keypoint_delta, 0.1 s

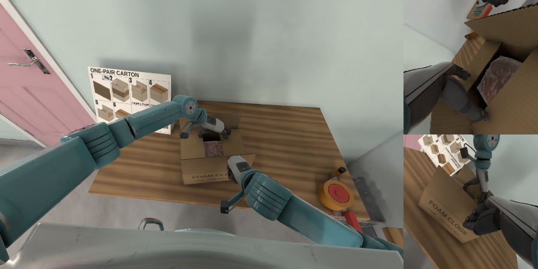R 102 530 213, -1 100 8, -15 -8 99, 0, tips 15 49 122, 22 46 124, 7 50 125. L 49 579 412, 1 98 18, -100 1 2, 96, tips 15 7 123, 21 -106 124, 4 -106 125. Base. Head 4 54. Camera 1524, 0 81 59, 100 0 0

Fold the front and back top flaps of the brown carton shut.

R508499511499500502497500502t504525485i497482489m497488493 L498523502496500489495500511t501499500i500499499m500500500 E499500
